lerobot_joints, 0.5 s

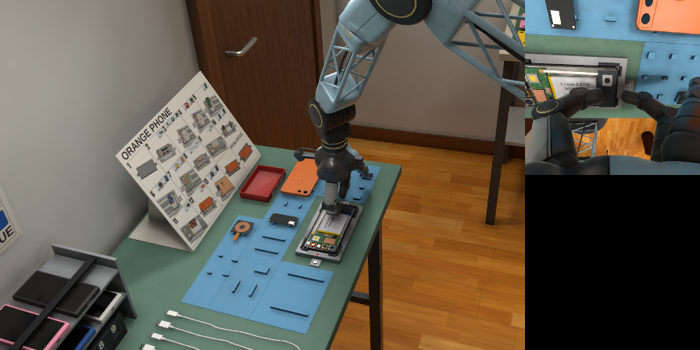R joints 10 54 -19 98 25 30 49, 684 -291 34, 0 -5 -100, -3 -100 5, 27, tips 0 -26 158, 30 124 158, 0 24 161, -30 123 159. Torso joints 605. Camera 310 883 1034, 36 -73 -59, -93 -36 -12
{"j1.pos": 10.3, "j2.pos": 54.3, "j3.pos": -18.6, "j4.pos": 98.5, "j5.pos": 24.9, "j6.pos": 30.1, "j7.pos": 48.8, "grip.pos": 18, "thumb_x.pos": 0.0, "thumb_y.pos": -26.2, "thumb_z.pos": 157.8, "index_x.pos": 30.3, "index_y.pos": 123.6, "index_z.pos": 157.8, "middle_x.pos": 0.0, "middle_y.pos": 24.0, "middle_z.pos": 160.6, "ring_x.pos": -30.3, "ring_y.pos": 122.8, "ring_z.pos": 158.8, "t1.pos": 605.3}

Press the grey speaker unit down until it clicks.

{"j1.pos": 11.3, "j2.pos": 55.6, "j3.pos": -18.9, "j4.pos": 97.2, "j5.pos": 24.7, "j6.pos": 29.8, "j7.pos": 48.2, "grip.pos": 18, "thumb_x.pos": 0.0, "thumb_y.pos": -26.2, "thumb_z.pos": 157.9, "index_x.pos": 30.3, "index_y.pos": 123.7, "index_z.pos": 157.9, "middle_x.pos": 0.0, "middle_y.pos": 23.4, "middle_z.pos": 160.8, "ring_x.pos": -30.3, "ring_y.pos": 124.7, "ring_z.pos": 157.4, "t1.pos": 605.3}
